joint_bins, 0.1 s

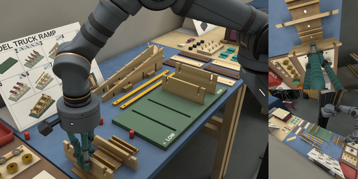R joints -39 32 59 82 -12 46 95, 616 154 35, 0 0 -100, -99 17 0, 15. Torso joints 831. Base. Camera 487 691 572, -1 -87 -50, -100 1 0

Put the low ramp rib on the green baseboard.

129 127 124 128 127 133 127 1 128 128 128 128
